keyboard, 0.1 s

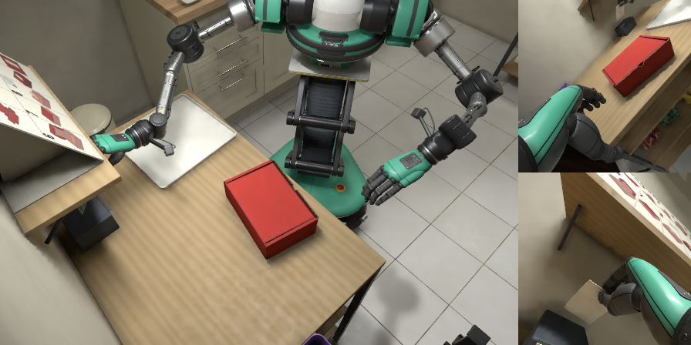R -455 779 585, -62 49 -60, -36 -87 -34, 0, tips 14 45 122, 17 54 125, 4 54 124, -12 50 120, -28 52 109. L 296 815 551, -19 98 -8, 91 21 36, 83, tips 15 2 124, 21 -96 125, 4 -96 126, -12 -96 122, -28 -96 107. Base. Camera 1785, -2 80 60, 100 3 0

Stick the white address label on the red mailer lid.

R> d11 r2 w11 L> x1
